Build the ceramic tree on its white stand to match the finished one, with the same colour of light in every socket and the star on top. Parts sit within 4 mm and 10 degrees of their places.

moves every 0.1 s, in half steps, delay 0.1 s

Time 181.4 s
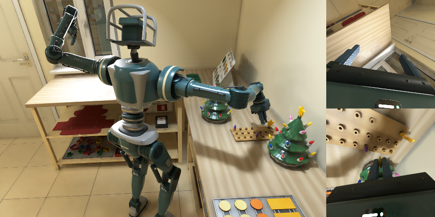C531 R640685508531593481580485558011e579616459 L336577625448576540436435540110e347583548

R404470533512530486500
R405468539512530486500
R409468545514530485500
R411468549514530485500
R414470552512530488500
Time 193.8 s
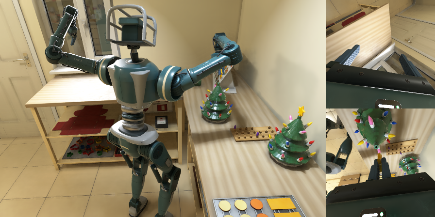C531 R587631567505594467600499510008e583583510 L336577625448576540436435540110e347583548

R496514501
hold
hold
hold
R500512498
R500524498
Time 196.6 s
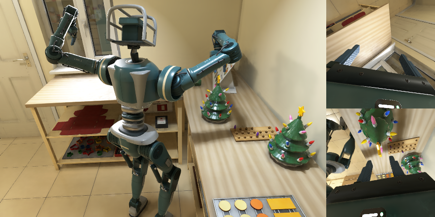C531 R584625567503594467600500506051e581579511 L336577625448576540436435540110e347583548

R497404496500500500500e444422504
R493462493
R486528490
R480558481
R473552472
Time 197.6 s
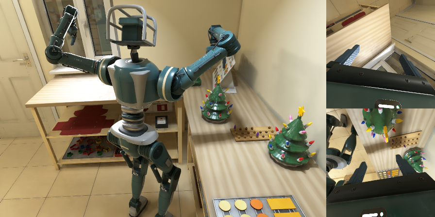C531 R577619560503594467600499506080e576569504 L336577625448576540436435540110e347583548

hold
hold
hold
hold
hold
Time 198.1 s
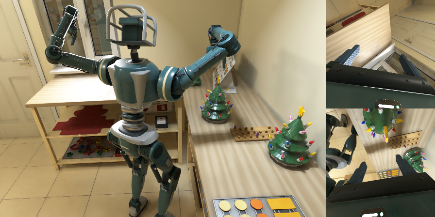C531 R577619560503594467600499506080e576569504 L336577625448576540436435540110e347583548

hold
hold
hold
hold
hold
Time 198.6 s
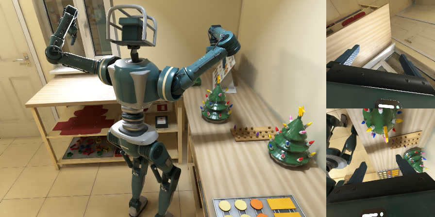C531 R577619560503594467600499506080e576569504 L336577625448576540436435540110e347583548

done
